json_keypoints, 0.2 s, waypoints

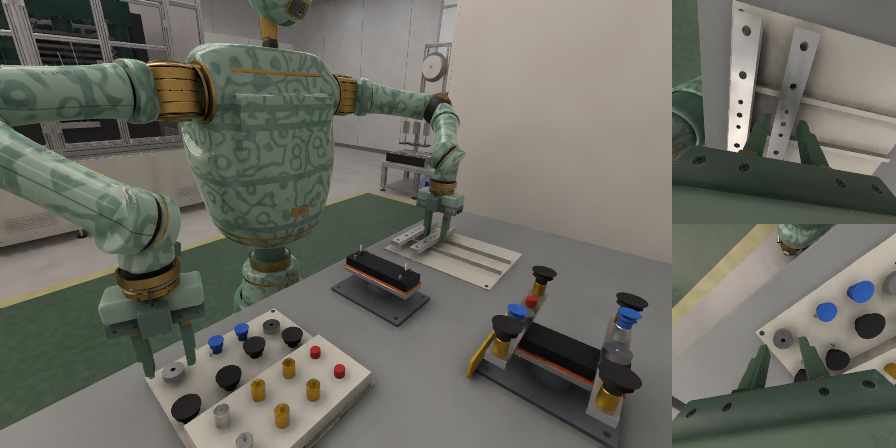R 353 -414 41, 1 0 -100, 38 93 0, 41. L 399 271 36, -1 0 -100, 100 0 -1, 37. Base. Camera 754 -508 393, -63 67 -38, 72 69 2
{"right": {"points": [352.4, -414.2, 161.1, 341.6, -442.2, 41.0, 364.5, -385.8, 41.2]}, "left": {"points": [399.4, 270.8, 156.1, 426.9, 271.3, 36.0, 370.3, 271.4, 36.3]}, "base": [0.0, 0.0, 0.000]}

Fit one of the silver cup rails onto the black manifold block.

{"right": {"points": [352.4, -414.4, 161.0, 341.6, -442.3, 40.9, 364.5, -385.9, 41.2]}, "left": {"points": [399.0, 269.8, 149.7, 426.8, 270.3, 29.6, 370.2, 270.5, 29.9]}}
